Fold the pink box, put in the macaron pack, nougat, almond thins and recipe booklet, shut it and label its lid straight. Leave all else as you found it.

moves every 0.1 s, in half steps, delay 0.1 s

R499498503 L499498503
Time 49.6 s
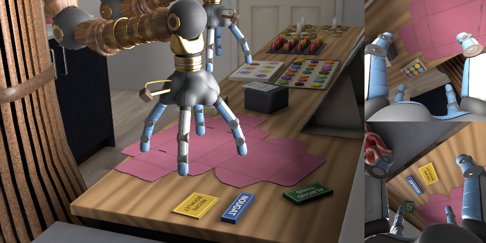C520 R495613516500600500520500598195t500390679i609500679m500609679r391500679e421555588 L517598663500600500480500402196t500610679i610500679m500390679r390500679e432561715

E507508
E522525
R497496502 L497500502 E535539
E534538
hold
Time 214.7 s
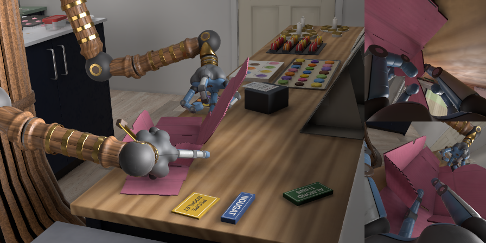C520 R474643585515533593599500484195t500351654i532506690m491624672r480500687e369596556 L511642649496573432530566569016t500501679i535500632m500465632r466500632e414612716

L467482506498496497500t500499500
L466482504498496497500
L466484497498494494500
L503500500500500500500
hold
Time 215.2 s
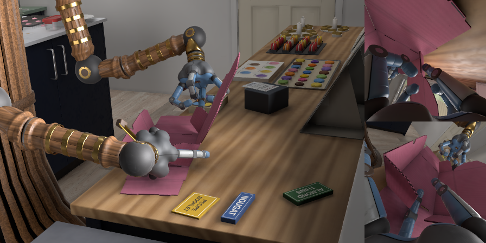C520 R474643585514533593599500485195t500351654i532506690m491624672r480501687e369596556 L503638649502572431529566569016t500501679i535500632m500465632r466500632e404615719

hold
hold
hold
Lt500500499
hold
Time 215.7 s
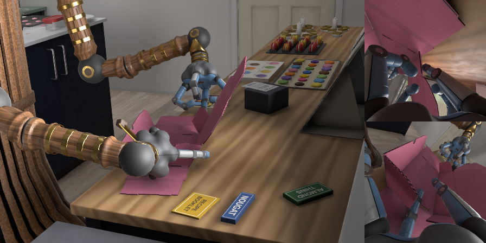C520 R474643585515533593599500485195t500351654i532506690m491624672r480500687e369596556 L505639649499572431529566569016t500501679i535500632m500465632r466500632e407614718

Lt500499499
L496500501
L488496501500498497500t500498499
L500498500500500500500
hold
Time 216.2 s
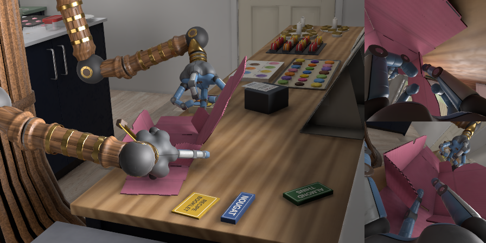C520 R474643585515533593599500484195t500351654i532506690m491624672r480500687e369596556 L504639650500572431529566569016t500500679i535500632m500465632r466500632e405615719

hold
hold
L498500501
L497500500
L485494496499498496500
L469488490499494488500
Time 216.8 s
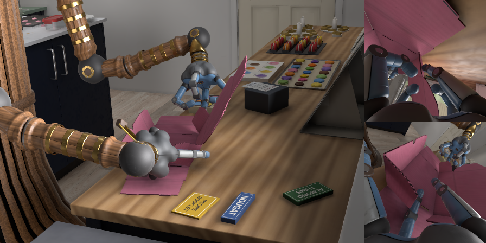C520 R474643585514533593599500485195t500351654i532506690m491624672r480500687e369596556 L505638649500572431529566569015t500500678i535500632m500465632r466500632e407614718

L464486486501492487500t500499500
L469486483500494493500
L505502504500502503500
hold
L509504506
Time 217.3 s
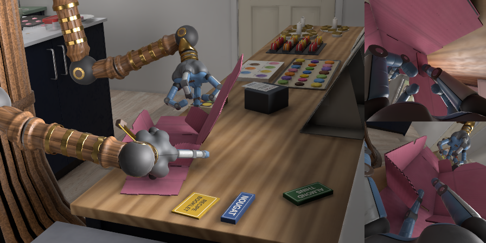C520 R474643585514533593599500485195t500351654i532506690m491624672r480501687e370595556 L501637648506572431531564570015t500500679i535500632m500465632r466500632e399616720

hold
hold
hold
L487494492500496497500
L474490484501494494500
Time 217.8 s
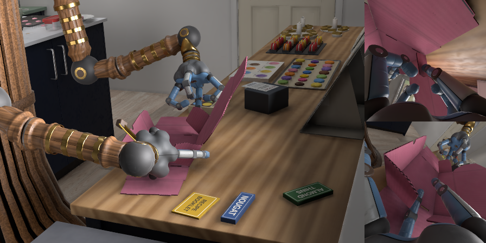C520 R474643585514533593599500485195t500351654i532506690m491624672r480500687e369596556 L501637648506572431530565570015t500500679i535500632m500465632r466500632e400616720

L472490478501492494500
L478490472499492496500
L507502507500502500500
L515506521500506503500
hold
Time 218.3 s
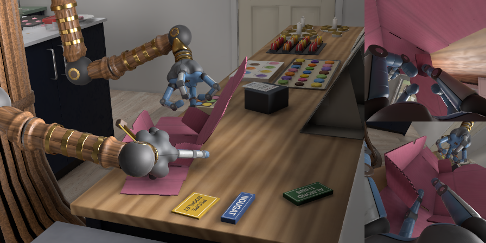C520 R474643585514533593599500485195t500351654i532506690m491624672r480501687e370596556 L498636646510573432530563572015t500500679i535500632m500465632r466500632e395617721

hold
Lt500501500
L495498496
L488494486499496498500
L482490474500494497500
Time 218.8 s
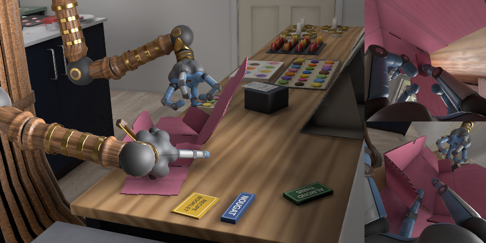C520 R474643585514533593599500485195t500351654i532506690m491624672r480500687e369596556 L498636645510572431530564571016t500501679i535500632m500465632r466500632e396616721

L483492468500494497500t500499500
L486496466500494500500
L488498465498496501500t500498499
L493500466498496501500t500498499
L499504467500496503500t500498499
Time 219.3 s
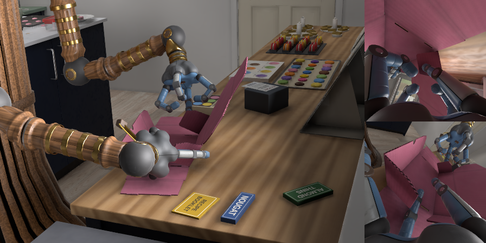C520 R474643585514533593599500485195t500351654i532506690m491624672r480500687e369596556 L494634636514572432526564573016t500501679i535500632m500465632r466500632e393617721

L503506469500496503500
L502502482
hold
hold
L500500503498500501500
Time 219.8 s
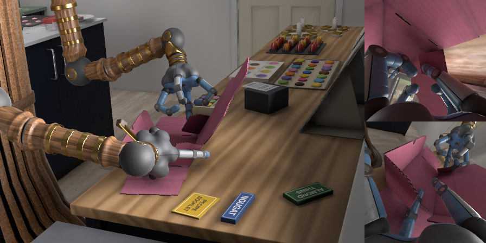C520 R474643585514533593599500485195t500351654i532506690m491624672r480500687e369596556 L494635631514572432524564573015t500499679i535500632m500465632r466500632e394617719

hold
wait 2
Lt500501500
L501500502
hold
hold
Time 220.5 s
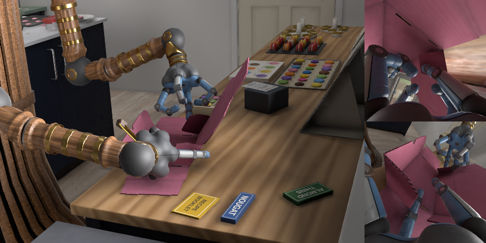C520 R474643585514533593599500485195t500351654i532506690m491624672r480500687e369596556 L494635631514572432523565573015t500499678i535500632m500465632r466500632e394617719

L499498513
L498494526
L496490539t500501501
L492490552501498502500
L489492561502494506500
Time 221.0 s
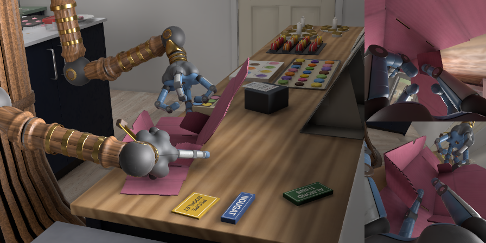C520 R474643585514533593599500485195t500351654i532506690m491624672r480500687e369596556 L494634636514572432523565573016t500500679i535500632m500465632r466500632e392617721

L486490564501492509500
L478492559502492510500
L473496556502490510500
L466500548502490510500
L457504543502490510500t500499500
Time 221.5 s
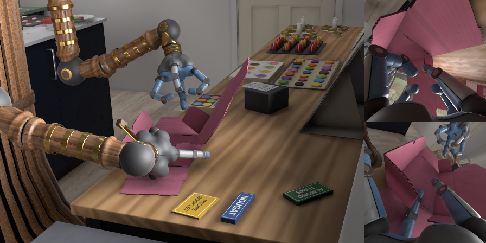C520 R474643585514533593599500485195t500351654i532506690m491624672r480500687e369595556 L489632653514574434513565575016t500501679i535500632m500465632r466500632e385617724

L450504537501490509500
L445504533500490510500
L442504528500490510500t500500499
L440504525500492510500t500502500
L433506520500492510500t500501500
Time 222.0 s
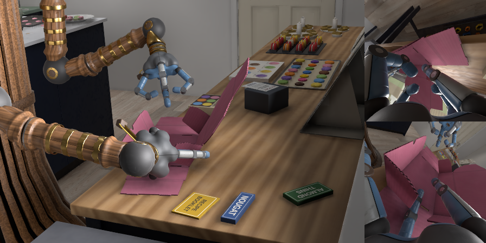C520 R474643585514533593599500485195t500351654i532506690m491624672r480500687e370595556 L475633663514576436499565576015t500500679i535500632m500465632r466500632e370616729

L432510514500490510500
L434516510500490510500t500499500
L440522505499492508500
L460524489
L483520473500498503500
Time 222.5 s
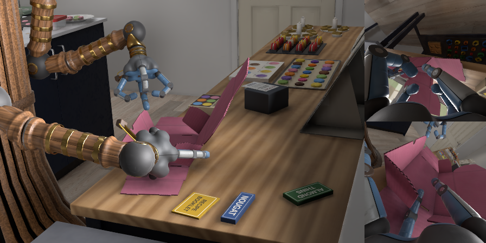C520 R474643585514533593599500485195t500351654i532506690m491624672r480501687e370595556 L457637667513577437486564575016t500500679i535500632m500465632r466500632e351612735

L491516467
L493512469
R496512505 L495506482
L497500495
hold
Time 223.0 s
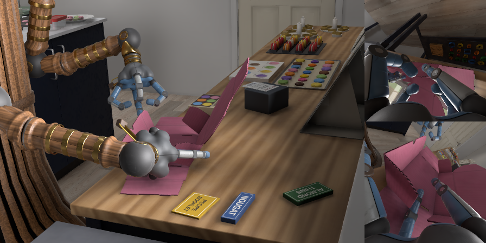C520 R474643585514533593599500485195t500351654i532506690m491625672r480500687e370595556 L454641659512577437485564575015t500500679i535500632m500465632r466500632e349611736

hold
L506502498
L515502494
L520502491
L521502492
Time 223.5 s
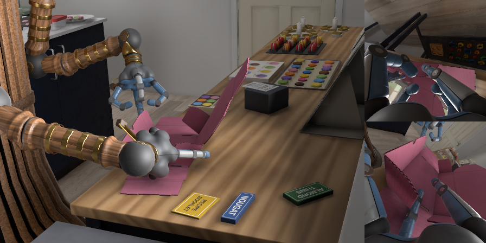C520 R474643585514533593599500485195t500351654i532506690m491625672r480501687e370595556 L455641658513577437485564575015t500500679i535500632m500465632r466500632e351612735

L525494494
L528486495
L530484494
L529486489
L527486483
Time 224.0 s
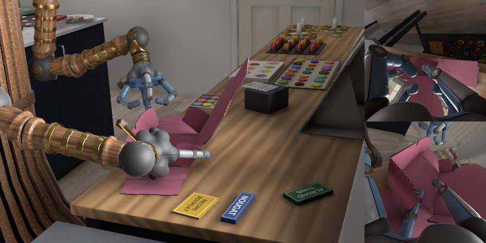C520 R474643585515533593599500484195t500351654i532506690m491625672r480500687e370595556 L462639656512577437485564575016t500501679i535500632m500465632r466500632e359614732

L524488478t500500499
L519490475
L517492471t500499499
L513494469t500498499
L509496467
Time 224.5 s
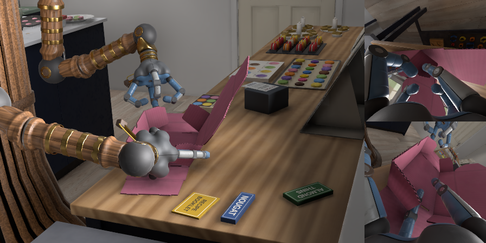C520 R474643585515533593599500484195t500351654i532506690m490625672r480500687e369596556 L469636650512577437485564575017t500502679i535500632m500465632r466500632e368616729

L506496467t500497499
L504496468
L500498468
L494500470t500498499
L491500472
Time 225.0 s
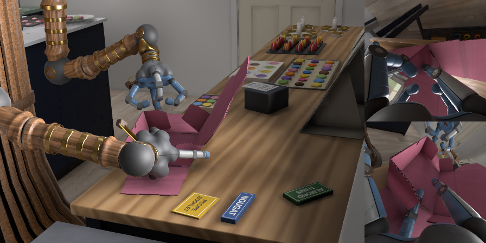C520 R474643585515533593599500484195t500351654i532506690m490625672r480500687e369596556 L471635641512577437485564575015t500500679i535500632m500465632r466500632e373617727

L487502475
L488502479t500499499
L490502485
hold
hold
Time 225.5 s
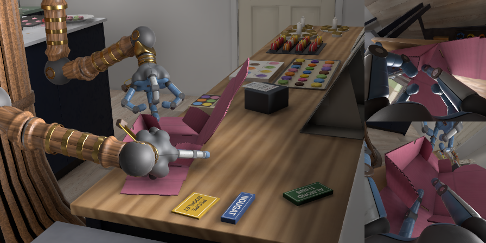C520 R474643585514533593599500485195t500351654i532506690m490625672r480500687e370595556 L468636634513577437485564575014t500499678i535500632m500465632r466500632e374617727

hold
L504496512t500501500
L509492523t500501501
L510492535t500501501
L508492543499500498500
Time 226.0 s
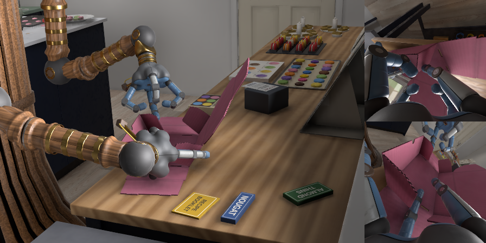C520 R474643585514533593599500485195t500351654i532506690m490625672r480500687e370595556 L469635637513577437485564575014t500499678i535500632m500465632r466500632e373617727

L505494553498498497500
L504498561495494496500
L500498559494494495500
L495498559494494492500
L494498561491494491500
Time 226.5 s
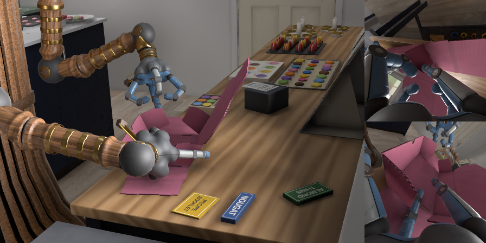C520 R474643585514533593599500485195t500351654i532506690m491625672r480500687e370595556 L470634651517574435485567572015t500500679i535500632m500465632r466500632e365616730

L492500562490492490500e437486508
L492506562489492488500
L491512560486492488500
L491520560485490486500
L488524560485490486500e432472521
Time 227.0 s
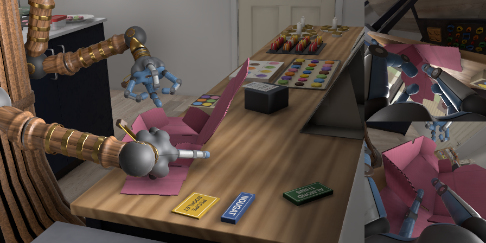C520 R474643585514533593599500485195t500351654i532506690m490625672r480501687e370596556 L468634668529565429487576564015t500500679i535500632m500465632r466500632e348611733

L490526556485490486500e441472531
L492532552485490486500
L493540549488490486500e458476517
L492546545489492488500
L494550536491494487500
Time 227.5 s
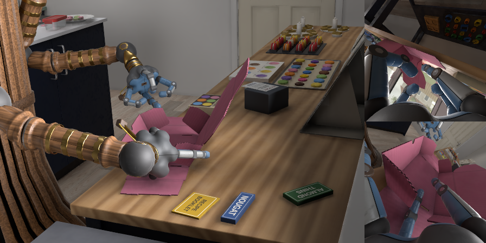C520 R474643585514533593599500485195t500351654i532506690m490625672r480501687e370595556 L467642683543550425493585553015t500500679i535500632m500465632r466500632e332604739

L496554525492494489500
L506550501495496493500
L517540479498498497500
L525522466
L522508462
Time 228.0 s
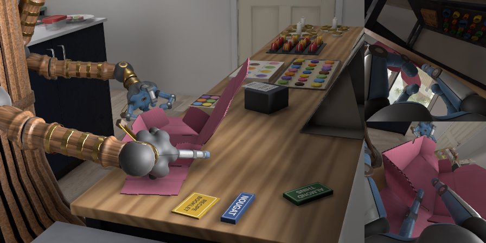C520 R474643585514533593599500485195t500351654i532506690m491625672r480501687e370595556 L468655686550541424498588547015t500500679i535500632m500465632r466500632e332604739

L518500466
L509500471
L506498484
hold
hold
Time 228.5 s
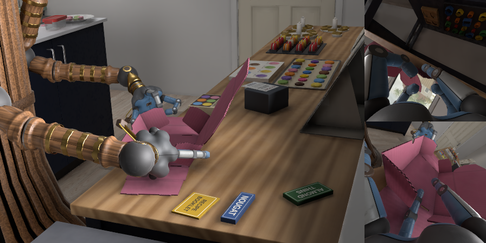C520 R474643585515533593599500485195t500351654i532506690m491625672r480500687e370595556 L472656677550542424498588547015t500500679i535500632m500465632r466500632e336606738

hold
L498494501
L498488501500498500500
L497482500
L496476498
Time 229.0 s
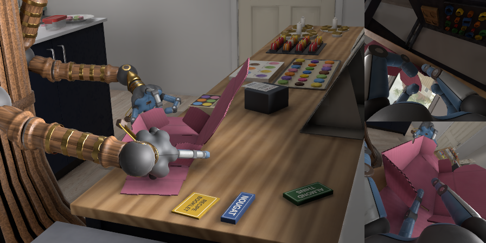C520 R474643585514533593599500485195t500351654i532506690m491625672r480500687e370595556 L472655678550542424497588547015t500500679i535500632m500465632r466500632e335606738

L498474497
L499472496
L499472496499498498500
L500470497
L500470497499498498500
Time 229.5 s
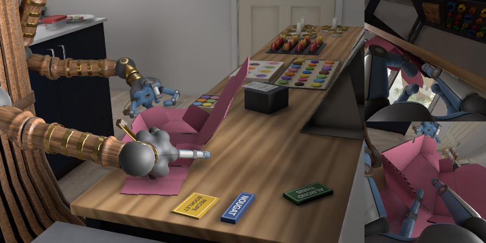C520 R474643585515533593599500484195t500351654i532506690m490625672r480500687e370595556 L472647676551542425497588547015t500500679i535500632m500465632r466500632e333605738

L501470494
L500472493
L500472493499500498500
L501474492498498497500
L502474489
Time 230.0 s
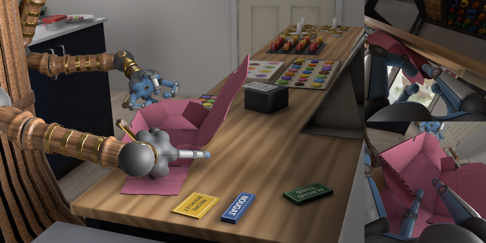C520 R474643585515533593599500484195t500351654i532506690m490625671r480501687e369596556 L472639675552540425498589546015t500500679i535500632m500465632r466500632e332604738

L501476487
L501478487499500498500
L499482488
L499488491
hold
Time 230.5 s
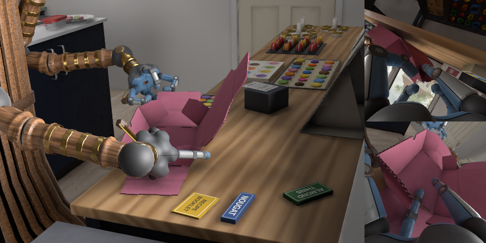C520 R474643585515533593599500484195t500351654i532506690m490626671r481501687e369596557 L473633672554539425499589546015t500500679i535500632m500465632r466500632e332604737

L499498498
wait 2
L499492498
L500486497
L501480494
L500478490e506500515
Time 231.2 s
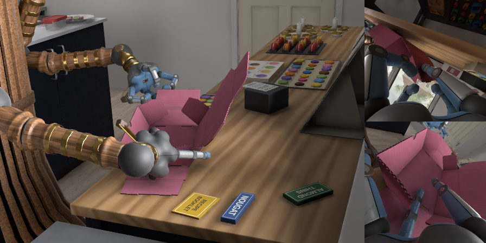C520 R474643585515533593599501484195t500351654i532506690m490626671r481501686e369596557 L473632671553539425499589546016t500500679i535500632m500465632r466500632e332604737

L499476488e507500527
L499472484
L499474484
L500476486502500499500
L500478483
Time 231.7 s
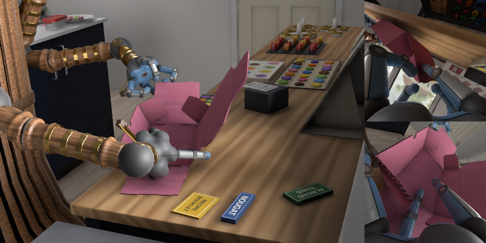C520 R474643585515532593599501484195t500351654i532506690m489626670r481501686e369596557 L472625667553539425499589546016t500500679i535500632m500465632r466500632e333604740

L500478478t500499499
L500480476501500502500
L499484474
L499484471501500502500
L499486471503500500500
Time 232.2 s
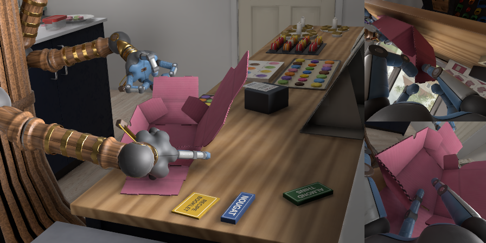C520 R474643585515533593599501484195t500351654i532506690m489626670r481501686e369596557 L472619661553541426498588547015t500500678i535500632m500465632r466500632e335605739

L499490471504500502500
L497492475
L499494481501502502500
L500496486501502502500
L500498493
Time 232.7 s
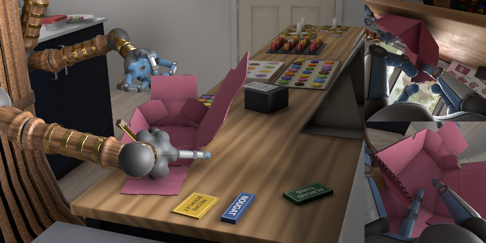C520 R474644585515533593599501484195t500351654i532506690m490626671r481501686e370596556 L472617654552543427497587549015t500500678i535500632m500465632r466500632e338607737

hold
hold
Rt500521517m510484508
Rt500534522m510486507
hold
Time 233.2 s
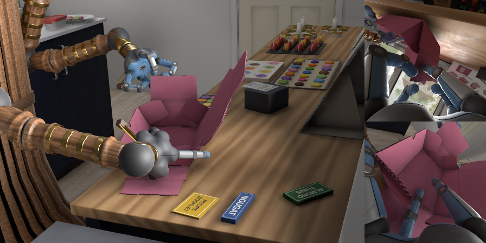C520 R474644585515533593599501484195t500361663i532506690m493622673r481500686e370596556 L472617653552544427497587550015t500500678i535500632m500465632r466500632e339608736

Rt500525511 Lt500499500
Rt500527507
Rt500528506 Lt500499500
Rt500525503
Rt500519499
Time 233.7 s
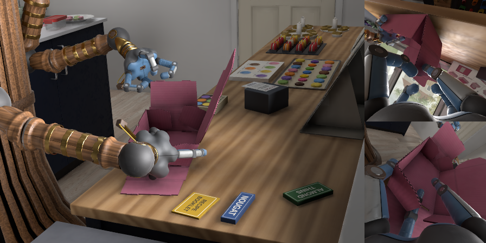C520 R474644585515533593599501484190t500406681i532506690m497616676r481501686e370596556 L472617653552544427497587550016t500501679i535500632m500465632r466500632e339608736

hold
Rt500496497
Rt500489497
Rt500484497
Rt500488499
